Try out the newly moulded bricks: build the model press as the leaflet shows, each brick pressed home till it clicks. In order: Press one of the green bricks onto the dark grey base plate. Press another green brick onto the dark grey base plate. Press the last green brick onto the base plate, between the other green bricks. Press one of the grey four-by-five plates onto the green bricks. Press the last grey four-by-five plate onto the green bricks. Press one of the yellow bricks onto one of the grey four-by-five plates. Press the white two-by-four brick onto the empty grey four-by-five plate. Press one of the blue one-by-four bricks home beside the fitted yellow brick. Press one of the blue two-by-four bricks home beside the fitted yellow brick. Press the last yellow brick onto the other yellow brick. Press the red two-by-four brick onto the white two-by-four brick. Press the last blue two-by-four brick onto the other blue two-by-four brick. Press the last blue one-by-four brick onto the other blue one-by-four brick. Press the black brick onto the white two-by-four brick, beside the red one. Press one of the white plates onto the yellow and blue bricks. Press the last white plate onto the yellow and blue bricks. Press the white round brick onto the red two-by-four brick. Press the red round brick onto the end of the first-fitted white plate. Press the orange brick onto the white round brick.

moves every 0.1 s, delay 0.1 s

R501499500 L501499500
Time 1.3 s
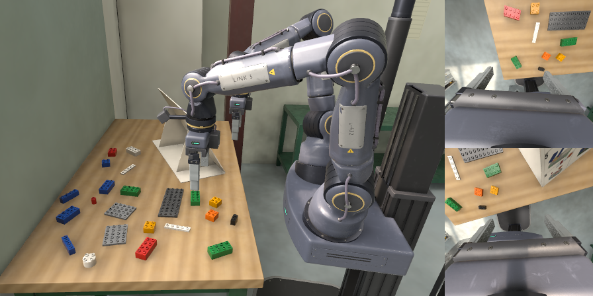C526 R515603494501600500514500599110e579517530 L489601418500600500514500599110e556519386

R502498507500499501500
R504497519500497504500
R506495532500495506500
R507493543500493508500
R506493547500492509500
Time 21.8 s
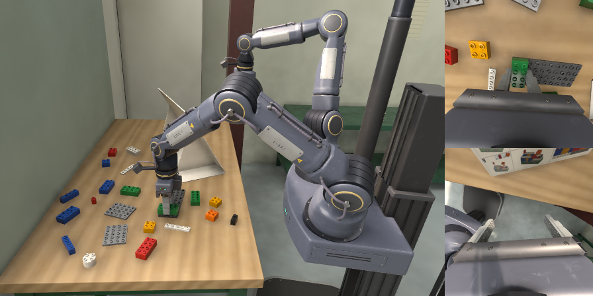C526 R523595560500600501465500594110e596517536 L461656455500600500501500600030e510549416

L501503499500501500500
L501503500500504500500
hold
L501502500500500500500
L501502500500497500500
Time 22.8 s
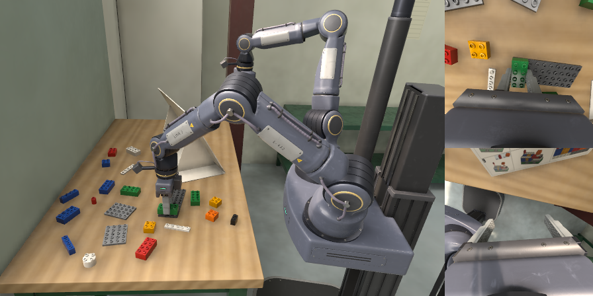C526 R523595560500600501465500594110e596517536 L461656455500600500503500600030e510549416

L503503499500497500500
L502503499500497500500
L502503499500500500500
L501503499500503500500
L501503498500503500500
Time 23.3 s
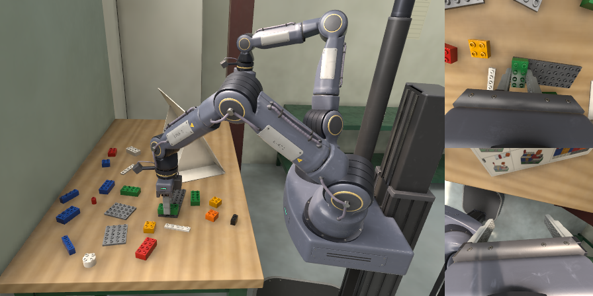C526 R523595560500600501465500594110e596517536 L461656455500600500502500600030e510549417

L501503498500501500500
L500503499500498500500
L499502499500496500500
L499503498500498500500
L500503499500502500500
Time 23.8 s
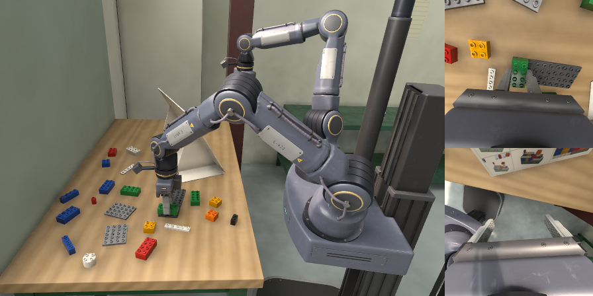C526 R523595560500600501465500594110e596517536 L461656455500600500500500600030e510549417

L501503500500504500500
hold
L502502500501499500500
L502502500501497500500
L503503501
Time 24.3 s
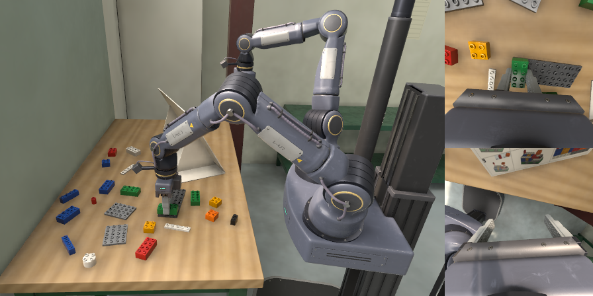C526 R523595560500600501465500594110e596517536 L461656455500600500502500600030e510550417

L504503500500501500500
L505503500500503500500
L504502499
L503503498500500500500
L502503497500497500500
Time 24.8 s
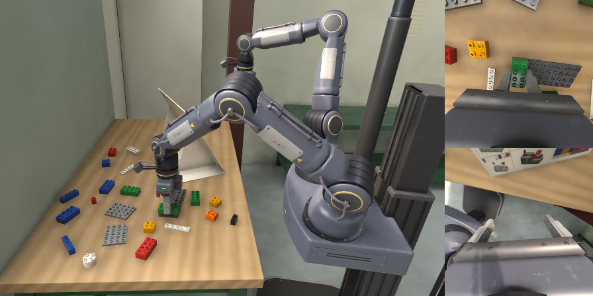C526 R523595560500600501465500594110e596517536 L461656455500600500503500600030e510549416

L501503496
L500503496500500500500
L500503497500503500500
L499503497500503500500
L498503498500501500500
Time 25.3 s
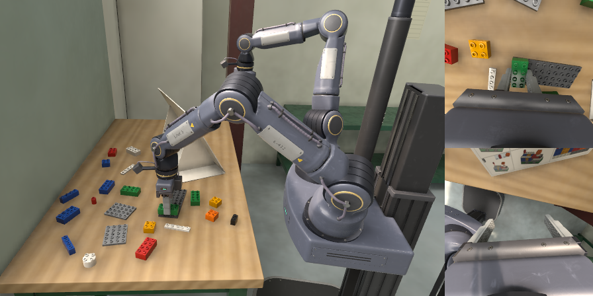C526 R524595560500600501465500594110e596517536 L461656455500600500503500600030e510549416

L498503499500497500500
L499503500500496500500
L500503501500499500500
L501502502500503500500
L501502502501504500500
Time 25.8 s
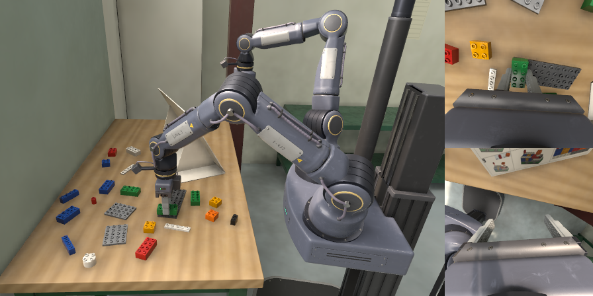C526 R523595560500600501465500594110e596517536 L460656455500600500501500600030e510550417

L501503502501502500500
L503503502500498500500
L503502502500496500500
L503502502
L504503500501501500500
